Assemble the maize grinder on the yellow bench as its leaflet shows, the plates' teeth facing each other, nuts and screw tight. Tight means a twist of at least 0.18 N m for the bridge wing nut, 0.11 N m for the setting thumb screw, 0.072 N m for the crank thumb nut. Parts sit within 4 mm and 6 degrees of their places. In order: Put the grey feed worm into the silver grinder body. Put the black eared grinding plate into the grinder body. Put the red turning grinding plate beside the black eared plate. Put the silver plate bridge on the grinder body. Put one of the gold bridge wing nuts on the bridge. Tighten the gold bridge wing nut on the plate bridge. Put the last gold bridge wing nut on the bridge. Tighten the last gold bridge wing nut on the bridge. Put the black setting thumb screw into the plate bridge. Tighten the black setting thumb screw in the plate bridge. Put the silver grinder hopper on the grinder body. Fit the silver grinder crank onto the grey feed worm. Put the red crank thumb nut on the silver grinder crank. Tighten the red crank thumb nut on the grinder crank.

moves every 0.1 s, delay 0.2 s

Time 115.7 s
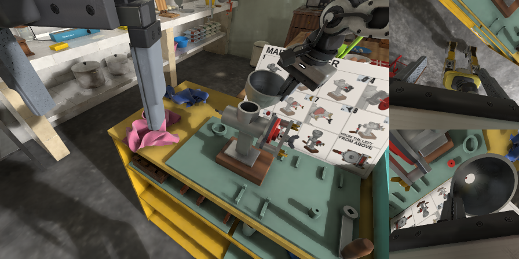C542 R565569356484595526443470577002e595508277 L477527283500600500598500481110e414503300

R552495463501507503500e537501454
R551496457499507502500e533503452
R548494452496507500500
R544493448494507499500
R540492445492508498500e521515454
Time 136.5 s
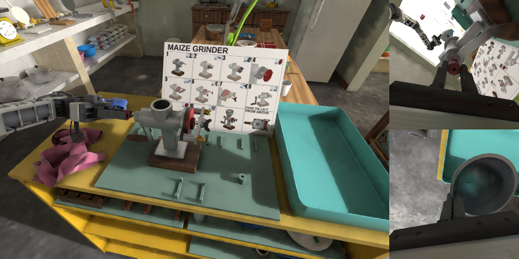C542 R617561294499600506475494597002e629518221 L456576347598500481516550585027e396547292

L506500499
L505500499
L505500499500501500500
hold
hold
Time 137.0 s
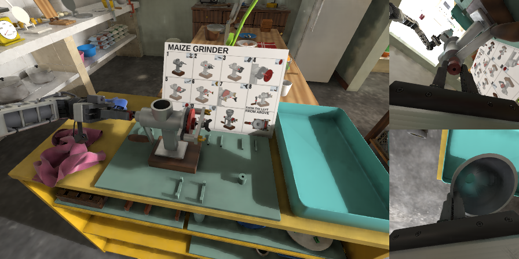C542 R617560294499600506475494597002e629518220 L458576347598500481516550585027e396547291

L502500500
L499499500
L497499501
L495500501
L496500501
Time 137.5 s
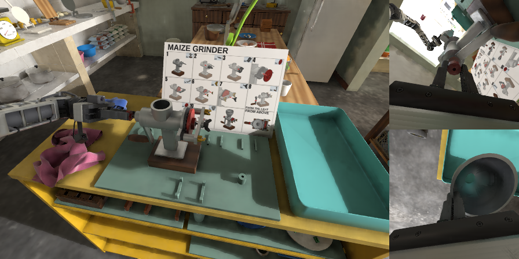C542 R617561294499600506475494597002e629518220 L457576347598500480517550585027e397547292

L498500500
hold
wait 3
L499500500
hold
hold
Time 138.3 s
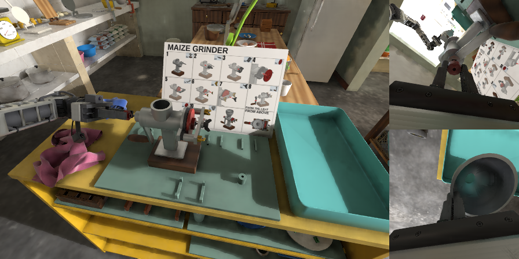C542 R617561294499600506475494597002e629518220 L456576347598500480517550585027e397547292

hold
L501499500
L503499499
L505499499
L506500499
L506500499
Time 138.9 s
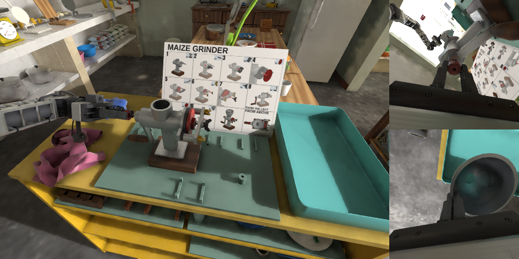C542 R617561294499600506475494597002e629518220 L457576347598500480517550585027e397547292

L505500499
hold
hold
L500500499
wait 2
L503500499
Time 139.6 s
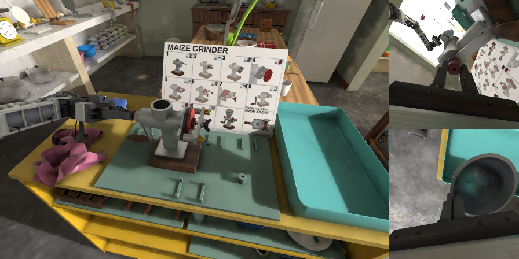C542 R617561294499600506475494597002e629518220 L459576347598500480517550585027e396547292

L505500499504500500500
L504501499523500496500
L503501499543500491500
L502501499553500490500e499505498
L502501499556500490500
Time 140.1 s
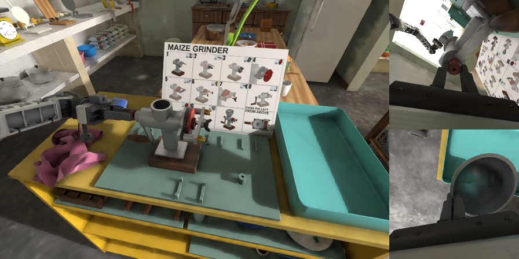C542 R617560294499600506475494597002e629518221 L460575346598500481519529594027e396548291

L503501499556500489500
L503501500552500490515
L503501500533500494507
L502501500513500497500
hold
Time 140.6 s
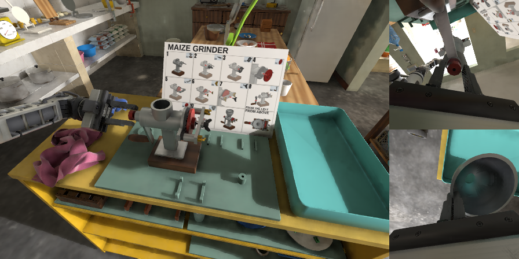C542 R617560294499600506475494597002e629518221 L460576346598500480516437576042e396551290

L499500500497500501500
L499500500478500505500e499492501
L499500500458500508500
L499500500449500510500
L499500500447500510500
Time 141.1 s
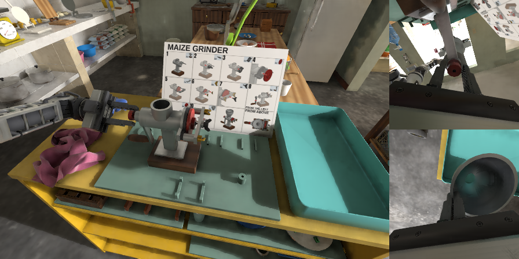C542 R617560294499600506475494597002e629518221 L460576346598501480517451586034e396551290

L499499500447500510500
L499500500447500511500e501492504
L500500500447500511500
L500500500447499511500
L500500500447499510500
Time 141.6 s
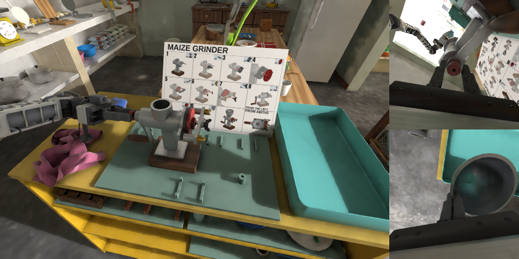C542 R617560294499600506475494597002e629518221 L460576346598501480518547587034e396548292

L499499500451500509495
L500500500469500506500
L500500500
hold
L499501499e500497501
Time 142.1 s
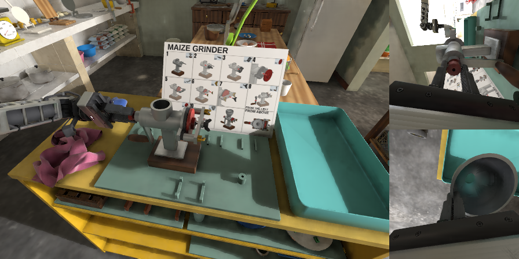C542 R617560294499600506475494597002e629518220 L460576346598500480506595529029e397545292

L499504493500500500500
L498507487
L498506489
hold
hold
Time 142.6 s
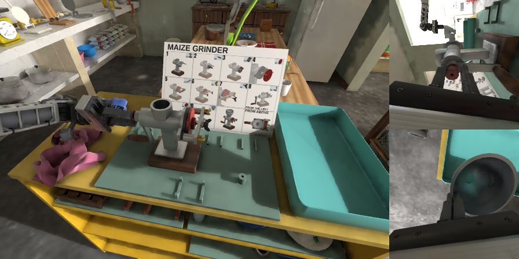C542 R617560294499600506475494597002e629518221 L459577343598500481506595529029e395544291

L500500500
L500499501
L501494507
L502488514
L504490522
L504494523
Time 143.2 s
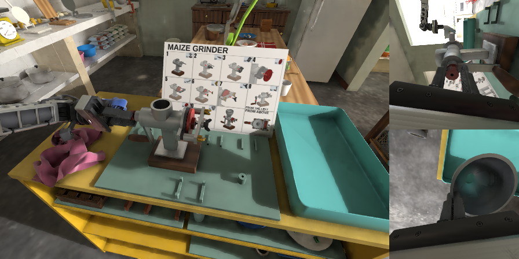C542 R617560294499600506475494597002e629518221 L460576345598500481505595529029e395544291

L501502507
L496510486
L493510474
L494508474
L498500493
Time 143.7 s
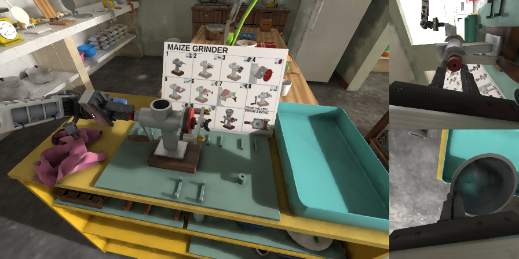C542 R617560294499600506475494597002e629518221 L460576347598500481506595529029e398545294

L502492513
L505491524
L505495523
L502502506e508500507
L498510486
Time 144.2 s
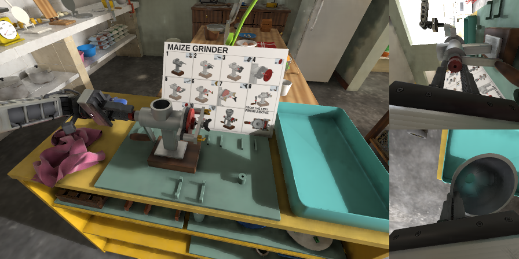C542 R617560294499600506475494597002e629518220 L460575348598501480505596529029e398545293

L494509474
L494508474
L498499493
L503491515
L506490527
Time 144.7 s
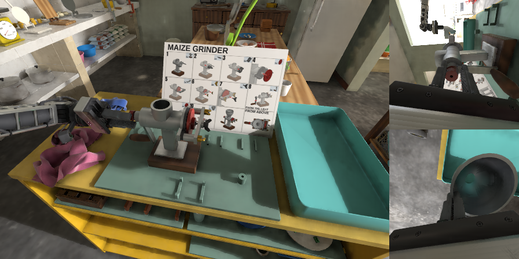C542 R617560294499600506475494597002e629518221 L459577342598500481506596529029e394544290

L505495525
L502503506
L498510485
L496509474
L496509474
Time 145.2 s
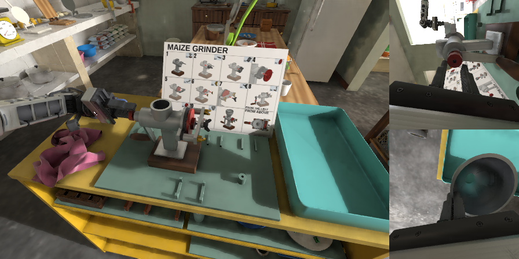C542 R617561294499600506475494597002e629518220 L461575350598500481506595529029e401546296

L499503493
L501495512
L502494513
L501498505
hold
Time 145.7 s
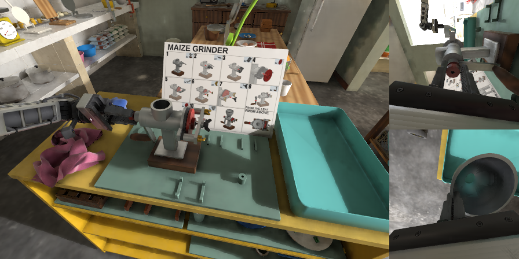C542 R617560294499600506475494597002e629518221 L460576345598500481506595529029e396545292

L500500500
L500501499e500497501
L499504493
L498505488
L499499495
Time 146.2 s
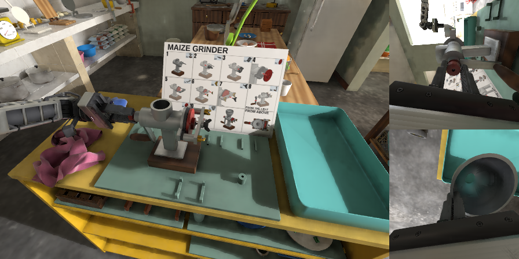C542 R617560294499600506475494597002e629518220 L460576346598500481506595529029e397545293

L501492508
L505490520
L505493523
L502502507
L497511486
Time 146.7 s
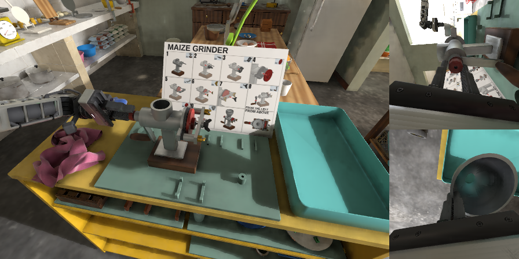C542 R617560294499600506475494597002e629518220 L461574349598501481505596529029e397544293

L494511475
L494507475500500500500
L498498493
L502490513
L506490525
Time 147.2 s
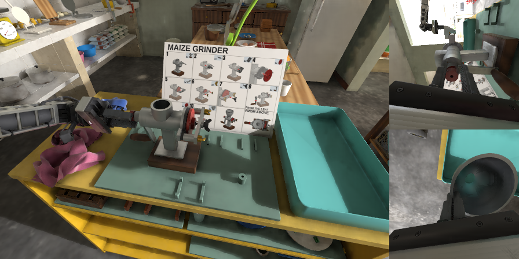C542 R617560294499600506475494597002e629518221 L460577342598500481506595529029e394545290

L506493525
L502502507e509500508
L497511486
L494510474
L494508473
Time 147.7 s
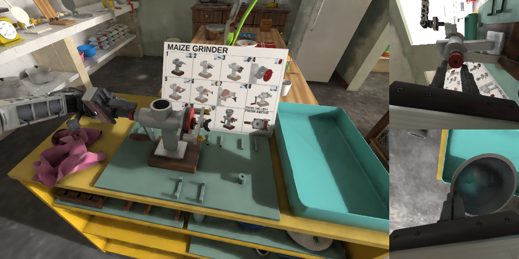C542 R617560294499600506475494597002e629518220 L461575350598500480506595529029e400545296

L498500492
L503490514
L505490525
L505493525
L502501506
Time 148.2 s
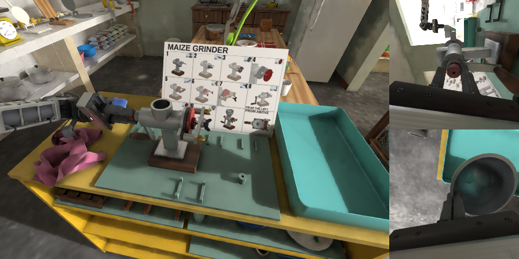C542 R617560294499600506475494597002e629518220 L461575346598500481505596529029e395544292

L498510484
L494510473
L495507474
L499498493
L503491513
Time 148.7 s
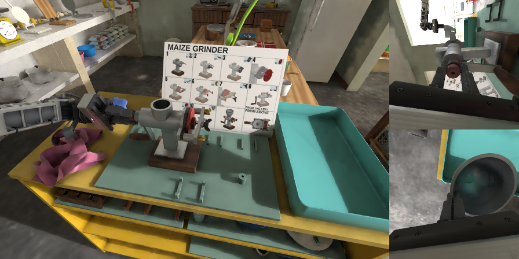C542 R617560294499600506475494597002e629518221 L460576344598500481506595529029e396545292

L506491525
L506494525
L502502507e509501507
L497511488e493499494
L496509486
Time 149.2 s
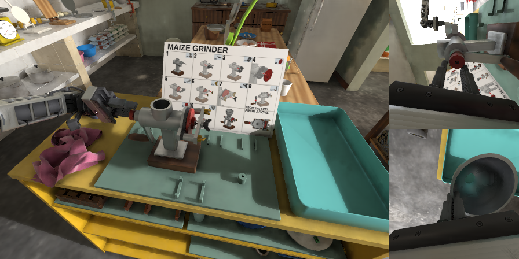C542 R617560294499600506475494597002e629518220 L462574351598500480506595530029e400545295

hold
hold
hold
L497506489
L496506481
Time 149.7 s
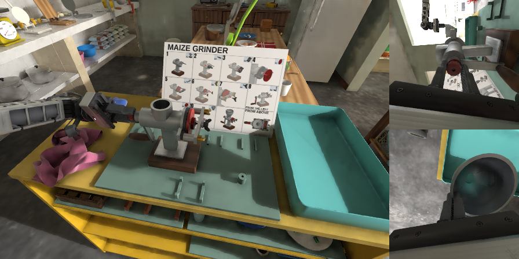C542 R617560294499600506475494597002e629518221 L461576347598499480507595530029e398545293

L498499493
L503491513
L506490525
L505493525
L501501506
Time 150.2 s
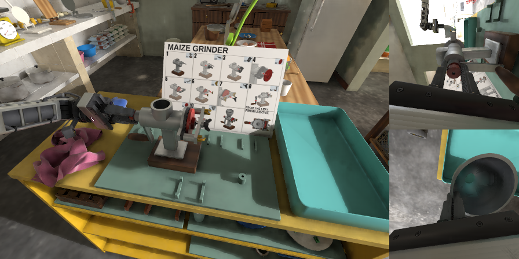C542 R617560294499600506475494597002e629518220 L461575346598500480506595529029e395544291

L496510485
L493510474
L494507474
L498499493
L502491514e509496509
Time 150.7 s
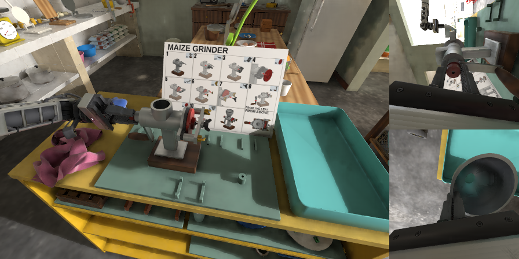C542 R617560294499600506475494597002e629518221 L461576344598500481506595529029e396545292

L505490525e520498520
L505492524500500500505
L501499504
L496506485496500500500
L496506485476500504500
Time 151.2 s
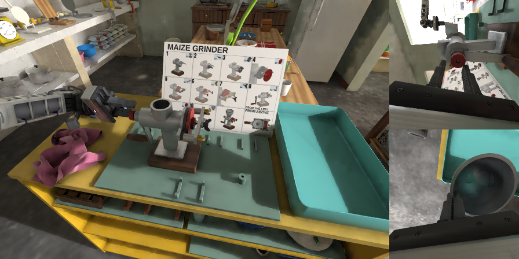C542 R617560294499600506475494597002e629518220 L462573351598500481506595529034e400544295

L499503494455500509500
L501501500445500511500
L500501500443500511500e503492505
L499500500443500511500
L500500500442500512500
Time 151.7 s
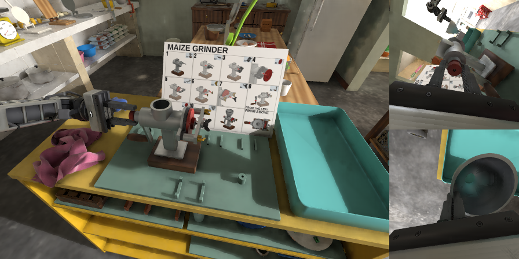C542 R617560294499600506475494597002e629518221 L461575346598500481493593465034e397543293

L500500500442500512500
L501500500442500511500
L501500500443500511500e505491506
L500500500443500511500
L500500500443500511500e502497502
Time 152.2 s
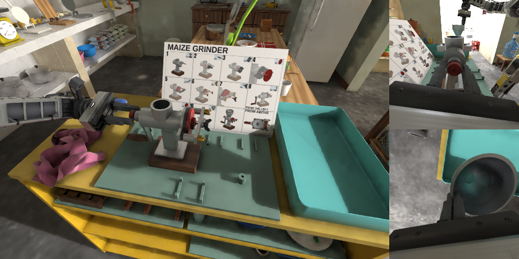C542 R617560294499600506475494597002e629518221 L461576346598500481481512403034e398540295

L500500500442500511500
L499500500442500511500e500503501
L500500500446500510500
L500501499466500507500
hold
